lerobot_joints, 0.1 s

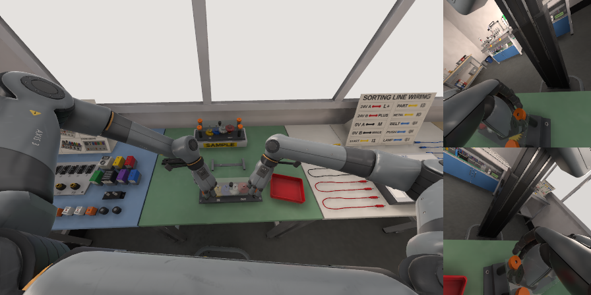R joints 52 61 -73 112 108 -72 -93, 388 -135 900, 0 1 -100, -82 58 0, 31, tips 16 23 123, 26 71 125, 6 71 125, -13 40 65. L joints 89 53 -128 102 -30 40 58, 367 88 900, 2 0 -100, 71 71 1, 21, tips 17 -27 124, 25 -65 125, 6 -64 124, -13 -41 58. Torso joints 756. Base. Camera 126 5 1505, 62 4 -78, 6 -100 0
{"right_j1.pos": 52.0, "right_j2.pos": 60.7, "right_j3.pos": -73.1, "right_j4.pos": 111.9, "right_j5.pos": 107.7, "right_j6.pos": -72.4, "right_j7.pos": -93.1, "right_grip.pos": 32, "right_thumb_x.pos": 16.2, "right_thumb_y.pos": 23.3, "right_thumb_z.pos": 123.3, "right_index_x.pos": 25.7, "right_index_y.pos": 70.5, "right_index_z.pos": 124.6, "right_middle_x.pos": 5.6, "right_middle_y.pos": 70.6, "right_middle_z.pos": 124.6, "right_ring_x.pos": -13.1, "right_ring_y.pos": 40.3, "right_ring_z.pos": 65.3, "left_j1.pos": 88.6, "left_j2.pos": 52.9, "left_j3.pos": -128.5, "left_j4.pos": 101.5, "left_j5.pos": -30.4, "left_j6.pos": 40.3, "left_j7.pos": 58.4, "left_grip.pos": 22, "left_thumb_x.pos": 17.3, "left_thumb_y.pos": -26.8, "left_thumb_z.pos": 123.6, "left_index_x.pos": 25.1, "left_index_y.pos": -64.6, "left_index_z.pos": 125.2, "left_middle_x.pos": 5.6, "left_middle_y.pos": -63.9, "left_middle_z.pos": 123.6, "left_ring_x.pos": -13.4, "left_ring_y.pos": -41.4, "left_ring_z.pos": 58.0, "t1.pos": 756.4, "forward.pos": 0.0, "left.pos": 0.0, "turn_left.pos": 0.0}

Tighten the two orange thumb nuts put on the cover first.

{"right_j1.pos": 57.5, "right_j2.pos": 52.7, "right_j3.pos": -77.4, "right_j4.pos": 107.5, "right_j5.pos": 105.3, "right_j6.pos": -86.9, "right_j7.pos": -110.6, "right_grip.pos": 23, "right_thumb_x.pos": 17.2, "right_thumb_y.pos": 28.3, "right_thumb_z.pos": 123.3, "right_index_x.pos": 25.7, "right_index_y.pos": 66.0, "right_index_z.pos": 124.5, "right_middle_x.pos": 5.6, "right_middle_y.pos": 65.7, "right_middle_z.pos": 124.6, "right_ring_x.pos": -13.2, "right_ring_y.pos": 40.3, "right_ring_z.pos": 67.1, "left_j1.pos": 91.0, "left_j2.pos": 43.3, "left_j3.pos": -127.6, "left_j4.pos": 94.0, "left_j5.pos": -36.5, "left_j6.pos": 55.1, "left_j7.pos": 45.9, "left_grip.pos": 6, "left_thumb_x.pos": 17.3, "left_thumb_y.pos": -36.7, "left_thumb_z.pos": 120.7, "left_index_x.pos": 24.1, "left_index_y.pos": -58.8, "left_index_z.pos": 123.3, "left_middle_x.pos": 5.6, "left_middle_y.pos": -62.2, "left_middle_z.pos": 122.9, "left_ring_x.pos": -13.3, "left_ring_y.pos": -41.8, "left_ring_z.pos": 57.1, "t1.pos": 756.4, "forward.pos": 0.0, "left.pos": -0.1, "turn_left.pos": 0.0}
